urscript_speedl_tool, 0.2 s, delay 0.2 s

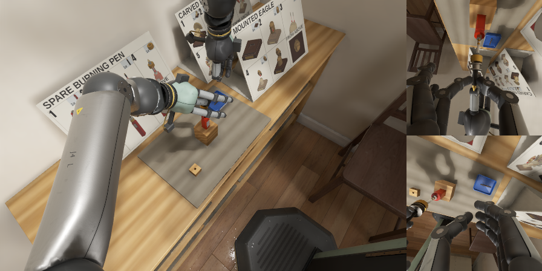R 29 488 521, 3 100 6, 27 -6 96, 4, tips 0 -12 145, 23 9 147, 0 10 147, -23 9 147. L -22 471 422, 51 64 57, -77 4 64, 5, tips 0 13 145, 23 -78 145, 0 -10 146, -23 -78 145. Base. Camera 717, -4 85 52, 100 5 0

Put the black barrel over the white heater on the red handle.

speedl(in_tool([0.000, 0.000, 0.000, 0.00, 0.00, 0.00]), a=5) # right
rq_move(248) # right
set_thumb([0.000, 0.000, 0.000]) # right
set_index([0.000, 0.000, 0.000]) # right
set_middle([0.000, 0.000, 0.000]) # right
set_ring([0.000, 0.000, 0.000]) # right
speedl(in_tool([0.019, 0.001, 0.000, 0.01, -0.28, 0.01]), a=5) # left
rq_move(255) # left
set_thumb([0.000, 0.000, 0.000]) # left
set_index([0.000, 0.000, 0.000]) # left
set_middle([0.000, 0.000, 0.000]) # left
set_ring([0.000, 0.000, 0.000]) # left
set_base([0.000, 0.000, 0.00])
